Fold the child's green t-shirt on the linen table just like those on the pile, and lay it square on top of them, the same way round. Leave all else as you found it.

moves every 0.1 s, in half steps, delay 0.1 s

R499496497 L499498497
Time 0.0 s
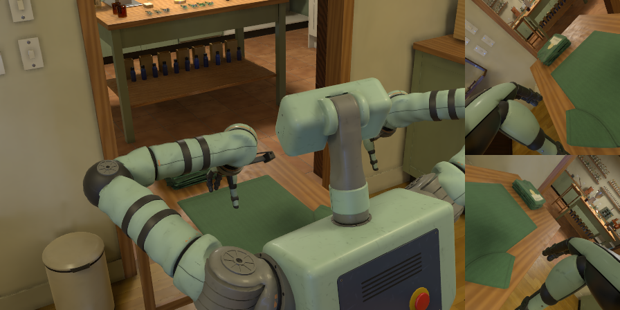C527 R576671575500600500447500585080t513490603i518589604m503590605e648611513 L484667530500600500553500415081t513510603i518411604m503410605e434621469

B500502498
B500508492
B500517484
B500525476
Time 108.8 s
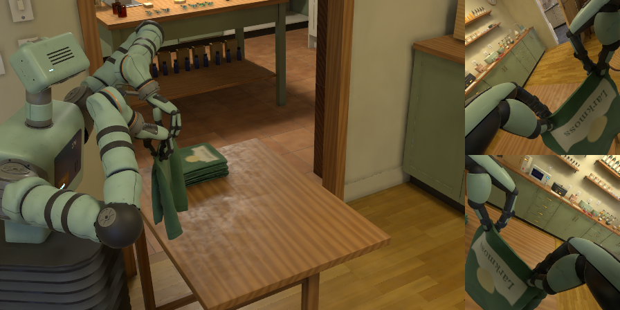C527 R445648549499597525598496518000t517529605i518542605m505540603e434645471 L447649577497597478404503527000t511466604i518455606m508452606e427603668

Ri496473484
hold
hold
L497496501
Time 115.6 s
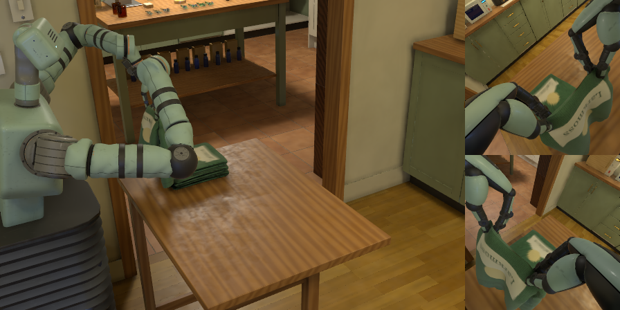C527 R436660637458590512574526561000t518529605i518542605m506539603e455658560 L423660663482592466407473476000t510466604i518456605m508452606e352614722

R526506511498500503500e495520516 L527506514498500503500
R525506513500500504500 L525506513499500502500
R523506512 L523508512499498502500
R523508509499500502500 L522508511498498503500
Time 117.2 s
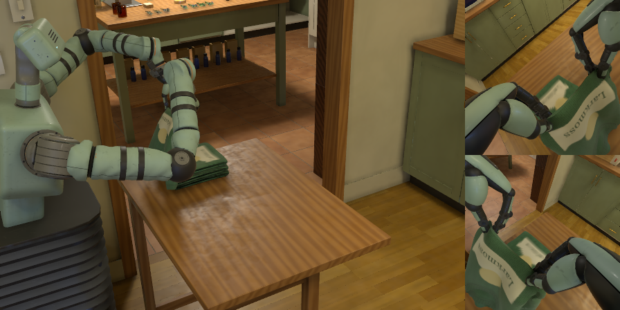C527 R449665644453588509573532560000t518529605i518542605m506539603e453664566 L437666669476590463409466477000t509466604i518456605m508452606e362620720

R513506506500500504500 L513504506498500503500
R516510508499500506500 L516510508497500505500
R518510509499500506500 L517512510497498505500
R520510510499502506500 L520512510497498505500
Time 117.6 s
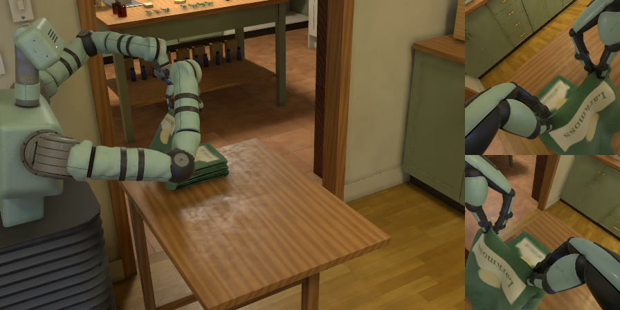C527 R453668646450586508572536560000t518529605i518542605m506539603e452666568 L441668671473588461410462477000t509466604i518456605m508452606e365621719

R521512508497502505500 L520512510497500505500
R523514509497502505500 L520512510497500505500
R523516509499502506500 L522514511497498505500
R523516509500500507500e489514522 L523518512497498505500
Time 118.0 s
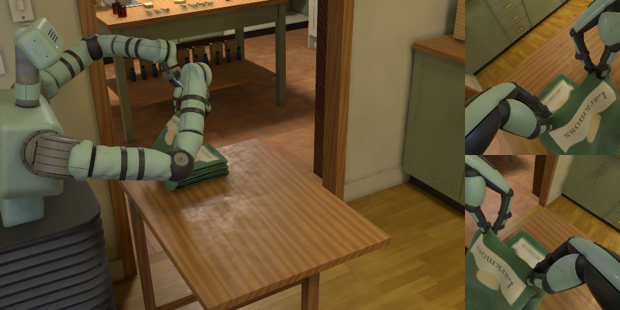C527 R458671649445583507570541558000t518529605i518542605m506539603e451667571 L446671674469586458412458478000t509466604i518456605m508452606e369624717

R524518510499500506500 L525518513497498505500
R523520512498502508500 L523520512496498507500
R524520510498502508500 L523520512496498507500
R524522510497502505500 L523520512497498505500
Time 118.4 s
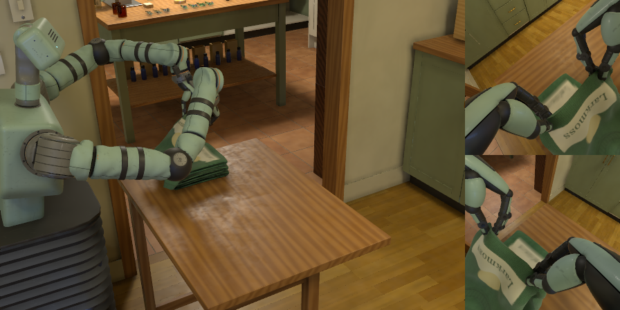C527 R463676651441580506568546557000t518529605i518542605m506539603e449668575 L451676676466583455415453478000t509466604i518456605m508452606e373627715

R523522509497502505500 L522522511499500506500
R522522511499502506500 L522524511499500506500
R523522509499502506500 L522524511497498505500
R521524508499502506500 L522524511497498505500
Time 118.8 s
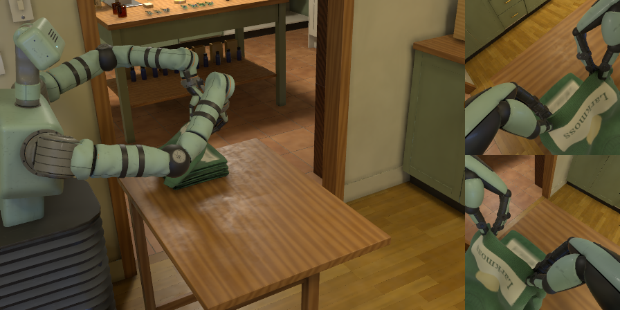C527 R469681654436577505566551555000t518529605i518542605m506539603e448667579 L456682679462580453417448478000t509466604i518456605m508452606e379632711

R518524509497502505500 L520524510497498505500
R516524508497502505500 L516524508497498505500
R516522505499502506500 L515524507499498506500
R513522506500502504500 L513522506499500506500
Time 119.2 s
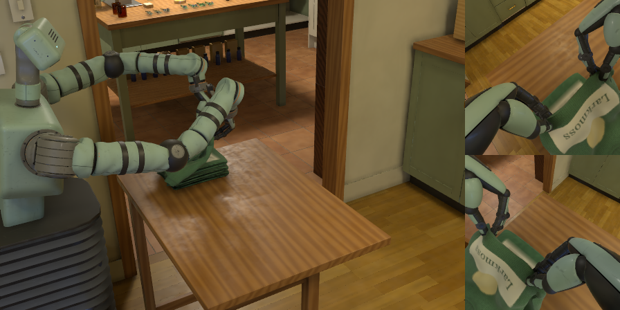C527 R474688656432573505563556553000t518529605i518542605m506539603e446665585 L461688682458576450421442479000t509466604i518456605m508452606e386638705

R511522505498500503500 L511522505497500505500
R510522503497500505500 L510522503498500503500
R508520502500502504500 L507520504498500503500
R506516501500502504500 L505516503498498503500
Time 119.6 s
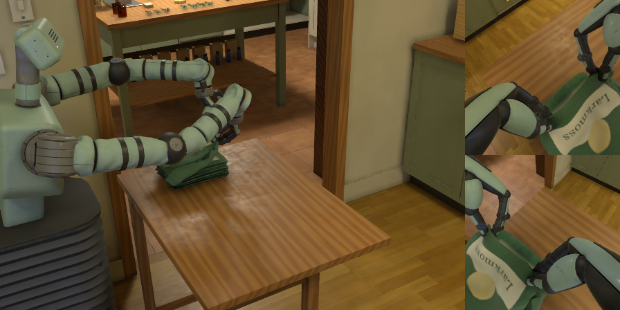C527 R476693658429570504561559552000t518529605i518542605m506539603e445662588 L464693683455573449423439480000t509466604i518456605m508452606e390642701

R503514499 L503514502
R499506497 L500508500499500502500
hold
R496496495500500500500
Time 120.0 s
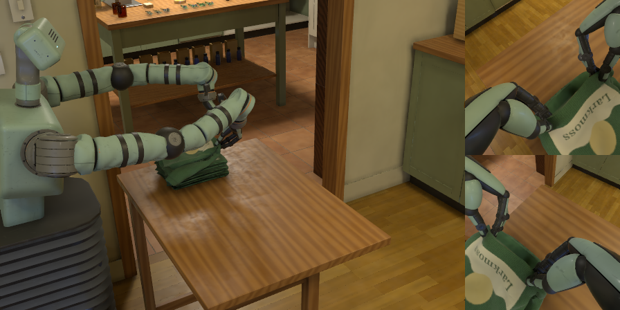C527 R478696658428569504560560552000t518529605i518542605m506539603e444660591 L465696683454571447425437481000t509466604i518456605m508452606e393645697

L496496500503500499500
R493496496
L495496497
hold
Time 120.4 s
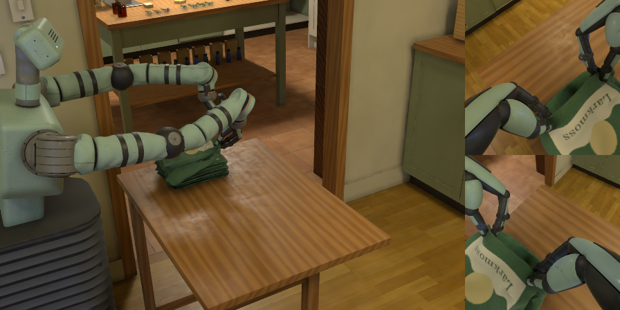C527 R478696658428569504560561552000t518529605i518542605m506539603e443659591 L465696684454572448425437480000t509466604i518456605m508452606e393645697

hold
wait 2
L494496499
R491496495
L494496499
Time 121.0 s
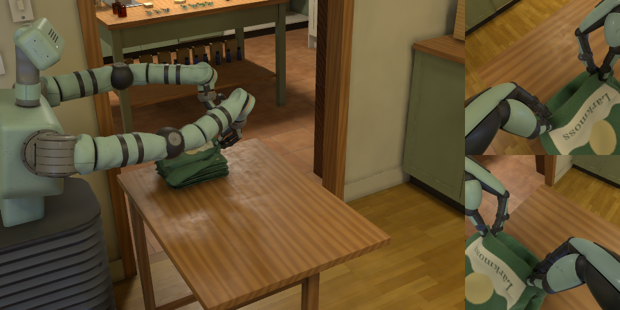C527 R477696658428569504560561552000t518529605i518542605m506539603e444660591 L465696684454572448424438480000t509466604i518456605m508452606e393645697

hold
hold
hold
R498500496 L498500499
R499504497 L500504500
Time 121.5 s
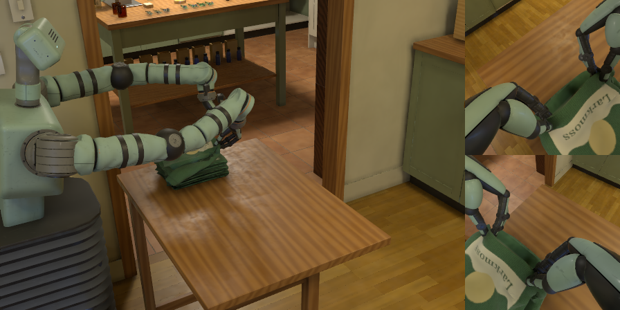C527 R477696658428569504560561552000t518529605i518542605m506539603e444660591 L465696684454572448424438480000t509466604i518456605m508452606e393645697

R501506498 L499508502
R501506498498500499500 L501508503
R500504500 L500506500
R498504499 L498506499
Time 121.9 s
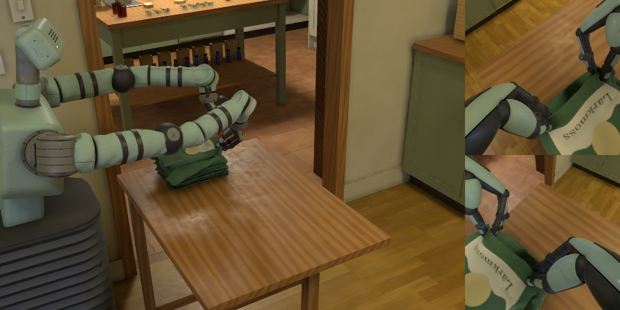C527 R479698659427569503560561552000t518529605i518542605m506539603e443657593 L466699684454572448425437480000t509466604i518456605m508452606e394646695

hold
hold
hold
hold
R494496494502500497500t501541477i496474484 L497496501500500496500t509465479i497524486
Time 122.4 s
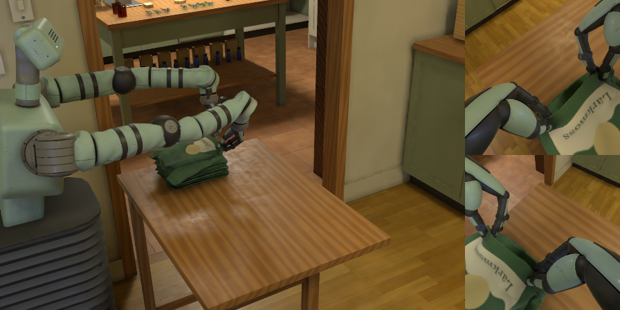C527 R479699660428569503560561552000t518529605i518542605m506539603e441653596 L466700684454572448425437480000t509466604i518456605m508452606e395647693

R494496494502500492500t499531485i498484492m498499498 L497494501502500492500t507475487i498516492m496509495e495508511
R495496492503500490500t496509496i499501498m498510501 L498494499502500492500t505496497i500498498m496499498
R495494492505500491500t495493499i500515501m498514502 L498494499503500490500t504512500i499487500m496491499
R496494495504500493500t495489499i500515499m499517502 L498494499505502491500t504515501i499485500m498489500
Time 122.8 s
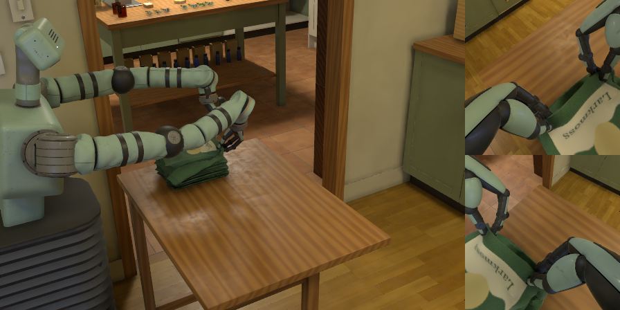C527 R480699659432573504564556553002t517530605i517546606m504545603e444662590 L467699685458575449421442479002t510467603i519454605m505451605e392647698

R497494498504500493500t496487500i500515499m499515502 L497494501505502491500t503516501i499487500m498490500
R498496499503498490500t499493500i500507499m499507501 L500494500503502490500t501508501i500494500m499496500
R498496499503498490500t500498500i500501500 L500494500502502492500t500502500i500499500
R501494498502498492500t500501500m500499500 L501494498504500493500t499499500
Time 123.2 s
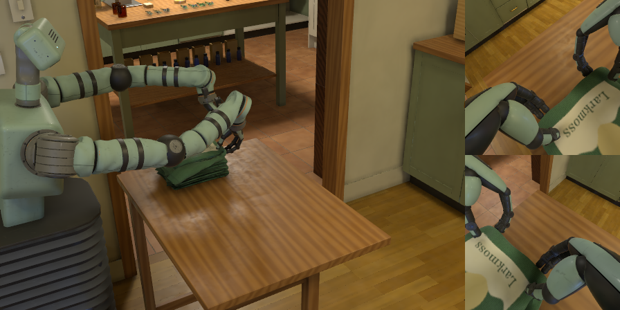C527 R480699660436577506566551555028t512519604i517560605m503560605e444664588 L468699685462579453418447479029t513481604i518440605m503440605e391647700

R501494498502498492500t500501500 L501496498505500491500
R500494500503500490500 L500496500505502491500i500501500
R502494501505500491500m500499500 L500494500504502493500
hold
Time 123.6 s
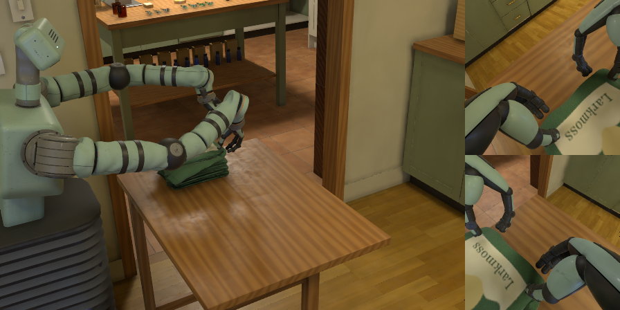C527 R481699660441581507569545556027t512520604i517559605m503559605e444666586 L469699686466583456415453478027t513480604i518441605m503441605e389646702

L498496499
hold
hold
hold
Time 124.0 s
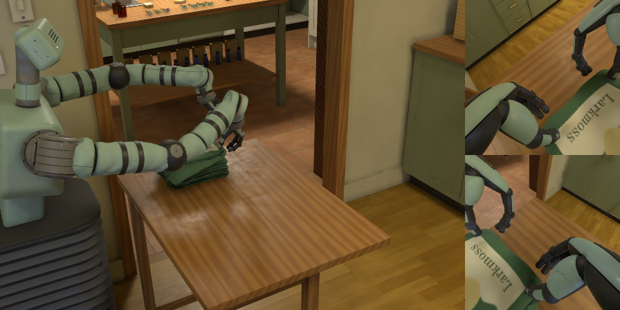C527 R482698660443582508570543557026t512520604i517559605m503558605e445667586 L469699686467584456414454478027t513480604i518441605m503441605e389646703

hold
hold
R498496499
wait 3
R496486495497496493500t500494500i500506500m500506500 L495486497505502496500t500506500i500494500m500494500
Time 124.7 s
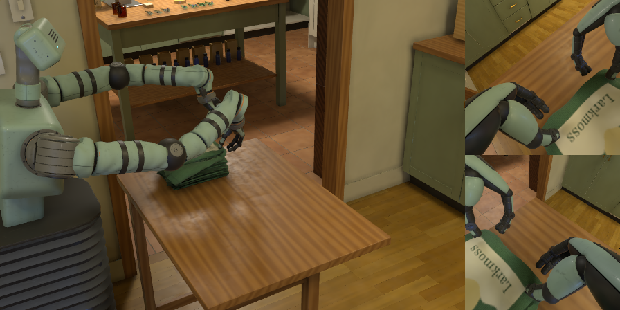C527 R482698661443582508570543557026t512520604i517559605m503558605e444666586 L469699686467584456414454478027t513480604i518441605m503441605e389646703

R496474495494494487500t500489500i500512500m500512500 L495474497509504494500t500512500i500488500m500488500
R495466497492492486500t500484500i500516500m500516500 L494468499510506495500t500517500i500483500m500484500
R493466496491490483500t500482500i500518500m500518500 L494466499513508494500t500518500i500482500m500483500
R494466494491490483500t500481500i500518500m500518500 L494464499514508492500t500518499i500482499m500482500
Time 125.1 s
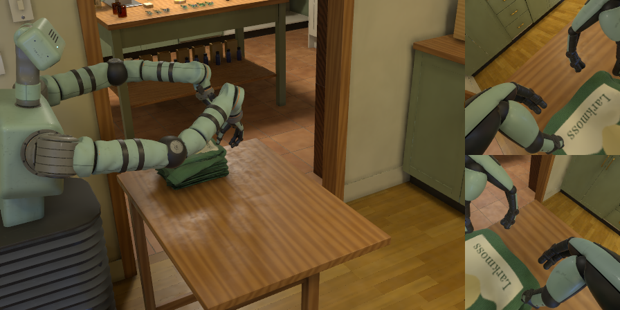C527 R482693660450587501571540559052t512508605i517572605m503572605e445664587 L469694686469588463411459478053t512493605i518427605m503427605e387643704

R495464492491490483500t500485499i500513499m500515500 L492464498513508494500t500514499i500487499m500486500
R494462491493492484500i500508499 L488462500510506495500t500509499
R491462488496494488500 L486462501510504495500
R485462479498496492500 L476462497508502495500
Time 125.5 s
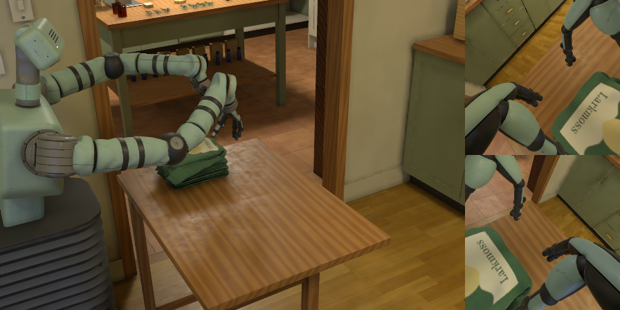C527 R481686659462592493571534561080t512490604i518589604m503589606e446662587 L468687687472592473408466479081t512510603i518411604m503411605e385638707

R476462469499498495500 L465460495504502498500
R470460461500498496500e509514473 L453460493502502497500
R463460457500498496500 L445460490502500497500
R459462452499500497500 L437462488504500498500
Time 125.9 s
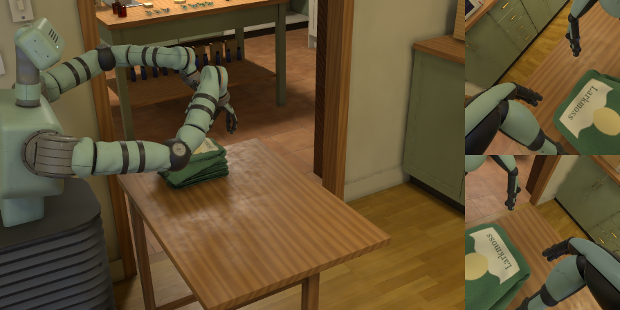C527 R477678652467594493572530562080t512490603i517588605m503589606e448664581 L460679686475594477407470479081t512510603i518411604m503411605e378632712

R456464450499500497500 L433466487503502499500
R454468449499498497500 L435468488503502499500e454468521
R453472450499498497500 L437472488503502499500e456470518
R455476451498498499500 L438474486503502499500e462480517
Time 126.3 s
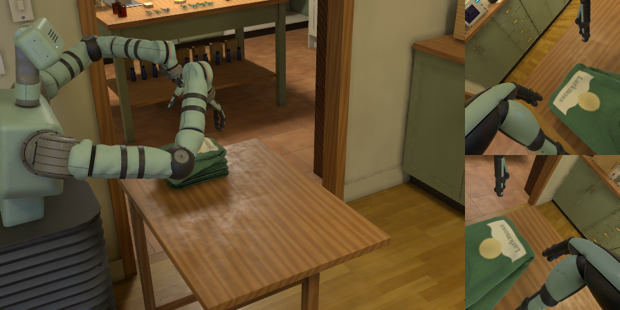C527 R467672642471595493573527563080t512490603i517588605m503590606e452664570 L446672684477595480406473479081t512510603i518411604m503411605e367625719

R457478455498498499500 L440476487503502499500
R456478457498498499500 L440478487504502500500
R454480456498498499500e509478461 L439482484
R454482456498498499500e507478465 L439482484502502501500
